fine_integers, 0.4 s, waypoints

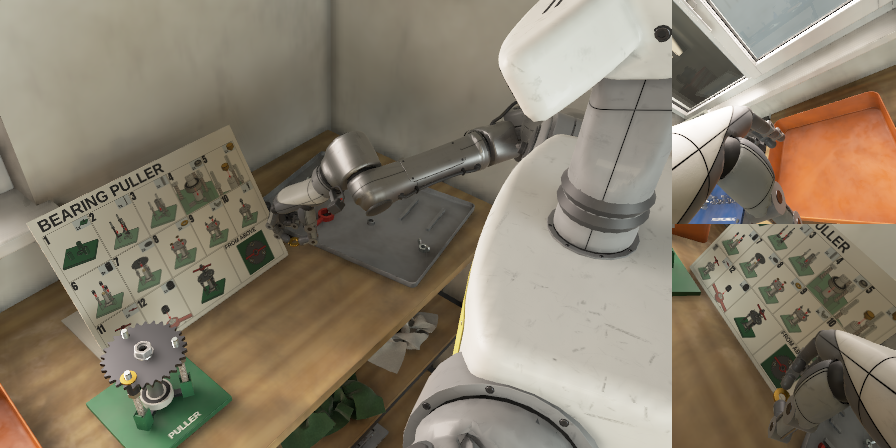R 527 -349 101, 1 -1 -100, 99 16 0, 6, tips 17 35 122, 19 68 124, 7 47 73, -11 45 65. L 596 374 342, 0 0 -100, -99 -11 0, 104, tips 9 10 133, 25 -112 135, 6 -113 135, -11 -113 131. Base. Camera 88 408 854, 33 -70 -63, -91 -42 0
52661,-34922,10140,20335,23807,-42,639,1712,3500,12204,1852,6770,12411,714,4748,7338,-1058,4454,6500,59567,37394,34197,-23396,20958,108,10370,877,992,13309,2489,-11245,13485,648,-11259,13531,-1136,-11328,13128,0,0,0

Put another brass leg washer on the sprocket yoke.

55913,-20188,12858,19274,24777,-27,0,1701,3872,12081,1912,6368,12265,711,4746,7359,-1055,4394,6536,59581,37463,34166,-23399,20964,95,10370,877,992,13309,2492,-11245,13485,647,-11259,13531,-1140,-11328,13128,12,-17,3
